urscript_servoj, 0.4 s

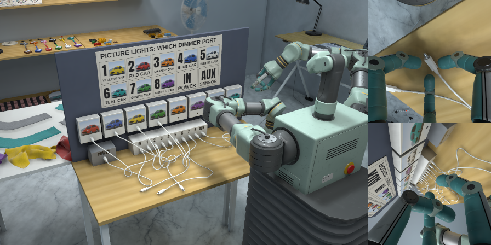R joints 121 54 -111 100 -77 57 26, 570 -196 261, 40 56 -73, -91 15 -38, 31, tips 0 28 102, 18 10 147, -18 10 147. L joints 88 -6 -98 101 -124 99 163, 354 -121 14, 0 1 -100, 5 100 1, 28, tips 0 22 132, 19 -11 133, -19 -11 133. Torso joints 283. Base. Camera -650 927 924, 76 -46 -47, -51 -86 0
servoj([2.1100, 0.9417, -1.9392, 1.7539, -1.3480, 0.9981, 0.4529]) # right
rq_move(200) # right
set_thumb([0.000, 0.028, 0.102]) # right
set_index([0.018, 0.010, 0.147]) # right
set_middle([-0.018, 0.010, 0.147]) # right
servoj([1.5374, -0.0983, -1.7185, 1.7578, -2.1632, 1.7352, 2.8521]) # left
rq_move(205) # left
set_thumb([0.000, 0.022, 0.132]) # left
set_index([0.019, -0.011, 0.133]) # left
set_middle([-0.019, -0.011, 0.133]) # left
set_torso([0.283])
set_base([0.000, 0.000, 0.0000])

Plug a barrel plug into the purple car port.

set_middle([-0.019, 0.010, 0.147]) # right
servoj([1.5308, -0.0991, -1.7235, 1.7570, -2.1685, 1.7313, 2.8550]) # left
set_thumb([0.000, 0.023, 0.133]) # left
set_base([0.000, 0.000, 0.0001])
